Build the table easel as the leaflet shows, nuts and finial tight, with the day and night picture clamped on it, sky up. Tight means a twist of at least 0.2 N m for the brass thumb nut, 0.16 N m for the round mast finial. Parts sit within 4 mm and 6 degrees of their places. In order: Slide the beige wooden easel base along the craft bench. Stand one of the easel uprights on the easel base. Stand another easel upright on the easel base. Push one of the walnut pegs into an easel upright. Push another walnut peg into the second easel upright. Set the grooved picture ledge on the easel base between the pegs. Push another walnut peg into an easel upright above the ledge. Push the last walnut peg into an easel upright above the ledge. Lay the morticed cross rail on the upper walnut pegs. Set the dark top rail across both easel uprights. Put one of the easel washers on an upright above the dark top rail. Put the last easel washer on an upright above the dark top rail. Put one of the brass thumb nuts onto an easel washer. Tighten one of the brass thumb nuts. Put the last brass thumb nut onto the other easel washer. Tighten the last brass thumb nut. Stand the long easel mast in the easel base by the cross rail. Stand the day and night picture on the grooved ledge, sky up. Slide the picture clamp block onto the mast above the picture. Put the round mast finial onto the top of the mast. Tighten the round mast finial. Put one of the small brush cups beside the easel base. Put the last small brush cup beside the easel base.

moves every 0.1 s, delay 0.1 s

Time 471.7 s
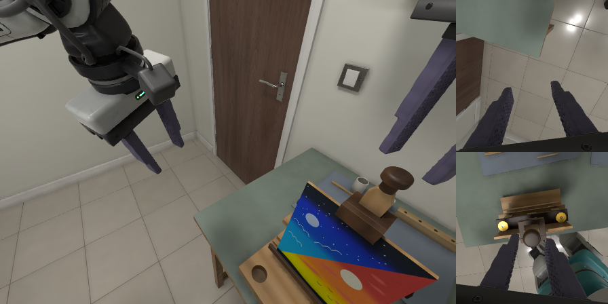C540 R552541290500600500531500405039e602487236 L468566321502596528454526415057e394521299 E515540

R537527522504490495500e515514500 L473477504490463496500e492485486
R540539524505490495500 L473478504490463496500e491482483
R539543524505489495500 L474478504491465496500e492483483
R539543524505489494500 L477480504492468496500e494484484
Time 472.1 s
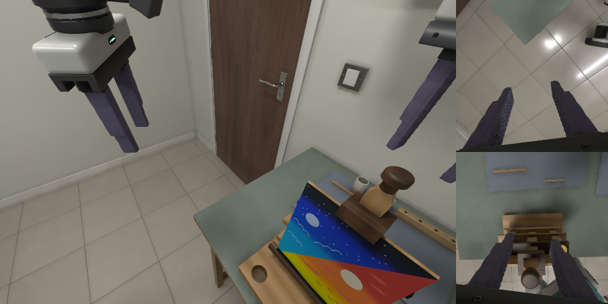C540 R566551299506600506544503410054e608493236 L456555323498599512510512401057e391515293 E515540

R540543525506489494500 L482484503493475497500e496487487
R540544525506489494500 L488489502495483499500e498492492
R540544524506489494500 L494495501498491500500
R539543525506488494500
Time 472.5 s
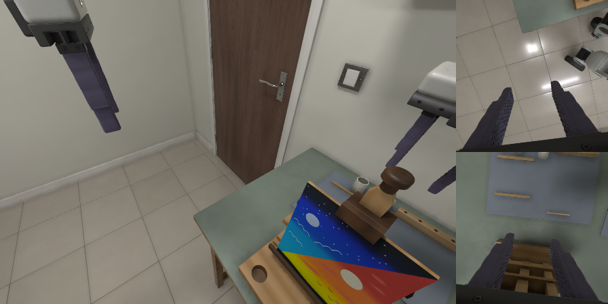C540 R583570310513598515559505419054e617503237 L448548324501600500547500412057e389510287 E515540

R539543525506488494500
R539543525506489494500
R539543525506489495500e513530500
R540543525506489495500e511529501
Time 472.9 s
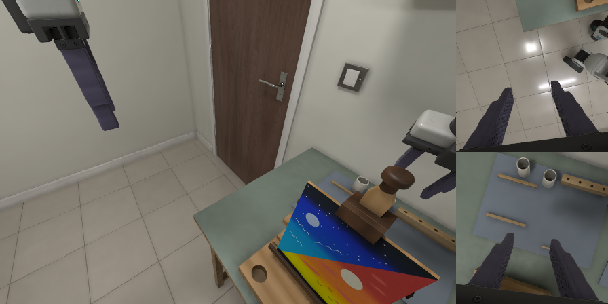C540 R601589320517595525573505431054e623514237 L447548324500600500550500413057e389510287 E515540

R540543526506489494500e510532501
R539542526506489494500e508531502
R539542525506489494500
R538542525506489495500
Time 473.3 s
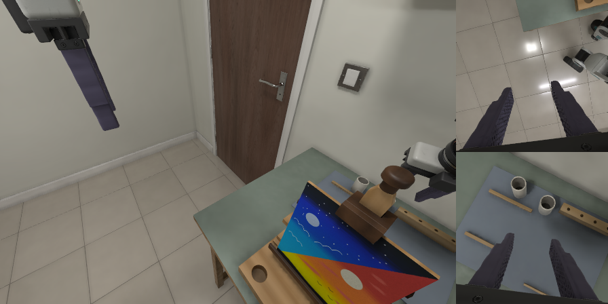C540 R618608331520592535584503445054e627528238 L447548324500600500549500413057e389510287 E515540

R534542525506491495500
R529539524505493496500
R519532520503496498500 L500500500
R510523515502498499500
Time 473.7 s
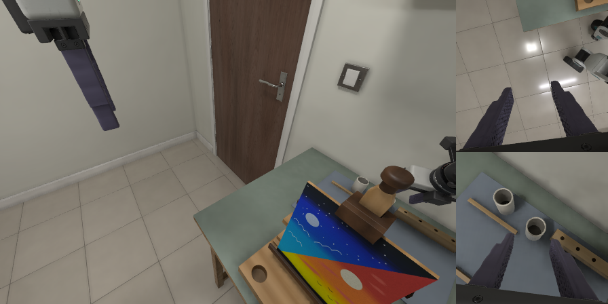C540 R633627341520588544591500458054e626538243 L447548324500600500549500413057e389510287 E515540

R503512509
hold
hold
hold
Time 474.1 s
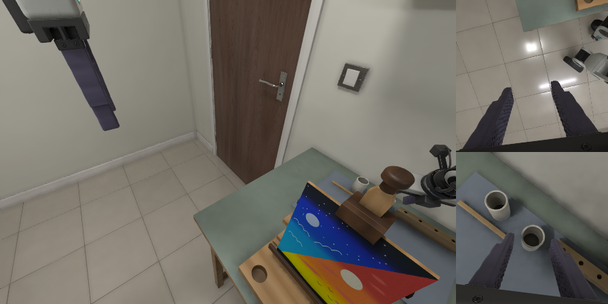C540 R635633345520587545591500460054e625542247 L447548324500600500549500413057e389510287 E515540

R503512505
R504523509
R504526511501500500500
R504520511
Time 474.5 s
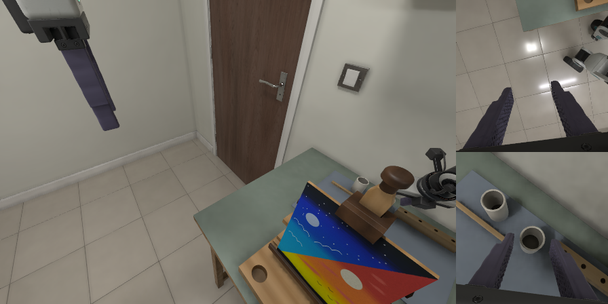C540 R636638347520587545591500459054e623545250 L447548324500600500549500413057e389510287 E515540

R502511506
hold
R501500500
R501499500500500500460
